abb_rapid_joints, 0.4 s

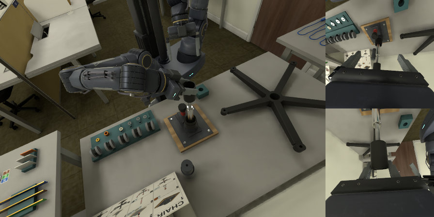R joints 70 48 101 97 -25 69 -51, 445 -180 1019, 16 77 -62, -98 20 0, 47. L joints -68 7 -3 116 -31 50 46, 282 -70 1014, 43 -29 -85, 55 83 0, 110. Torso joints 405. Base. Camera 737 -421 1426, -56 22 -80, 57 80 -18
T_ROB_R: MoveAbsJ [70.1,48.4,100.6,97.3,-25.4,68.8,-51.4], vmax, fine, tool0;
T_ROB_R: g_MoveTo 46.6;
T_ROB_L: MoveAbsJ [-68.4,7.4,-2.7,116.2,-31.0,50.5,46.4], vmax, fine, tool0;
T_ROB_L: g_MoveTo 109.7;
Set_torso [405.0];
Set_base [0.0,0.0,0.0];

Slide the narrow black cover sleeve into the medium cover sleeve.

T_ROB_R: MoveAbsJ [71.8,52.5,96.1,102.3,-29.0,63.7,-54.5], vmax, fine, tool0;
T_ROB_R: g_MoveTo 44.1;
T_ROB_L: g_MoveTo 109.5;
Set_base [0.1,0.0,0.0];
